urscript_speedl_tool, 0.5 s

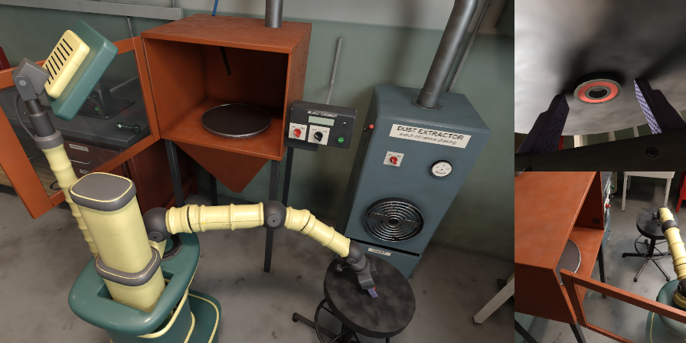R 474 1021 650, 52 85 -3, 5 0 100, 71. Camera 1636, 2 60 80, 100 -3 0

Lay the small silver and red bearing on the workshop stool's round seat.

speedl(in_tool([-0.016, 0.000, -0.029, 0.00, 0.00, 0.00]), a=5)
rq_move(89)
